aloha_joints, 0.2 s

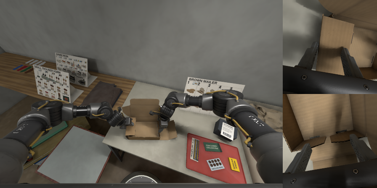R joints 66 20 -103 83 -60 -17 60, 483 -133 879, 1 11 -99, 100 -1 1, 81. L joints 59 26 -100 94 -42 -34 139, 487 93 884, 27 -28 -92, -8 -96 27, 48. Torso joints 926. Base. Head 0 48. Camera 126 0 1621, 67 0 -74, 0 -100 0
[1.038, 0.453, -1.741, 1.648, -0.725, -0.588, 2.420, 0.44, 1.158, 0.354, -1.802, 1.454, -1.040, -0.295, 1.047, 0.73, 0.926, 0.000, 0.000, 0.000, 0.000, 0.837]

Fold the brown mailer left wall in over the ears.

[1.032, 0.446, -1.705, 1.552, -0.736, -0.384, 2.389, 0.45, 1.145, 0.349, -1.809, 1.431, -1.027, -0.292, 1.030, 0.74, 0.925, 0.000, 0.000, 0.000, 0.000, 0.837]
